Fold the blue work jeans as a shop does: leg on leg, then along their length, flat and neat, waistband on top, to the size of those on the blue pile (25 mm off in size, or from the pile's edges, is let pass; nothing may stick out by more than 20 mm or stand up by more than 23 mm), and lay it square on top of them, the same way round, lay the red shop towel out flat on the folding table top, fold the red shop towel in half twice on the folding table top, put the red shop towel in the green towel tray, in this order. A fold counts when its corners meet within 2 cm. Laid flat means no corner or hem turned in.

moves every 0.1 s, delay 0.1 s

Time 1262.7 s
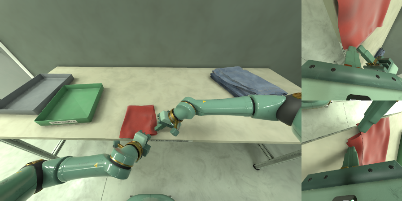C545 R509624319442582499418442499000e603553295 L501621308539564567532423555000e409600263 E500546

L500504500
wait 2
L499501500
L499502500
hold
L499503500
hold
L500504500
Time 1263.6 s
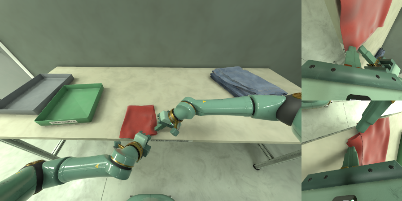C545 R509624319442582500418442499000e603553295 L502622309539563567531422555000e408600263 E500546

L501503501
L503503502
L504503504
L505503505
L506503505
L507503505
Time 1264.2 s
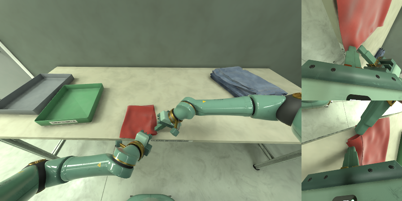C545 R509624319442582500418442499000e603553295 L503622310539563567532423555000e411601264 E500546

L504503504
hold
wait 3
L499503499
L497503498
L496503497
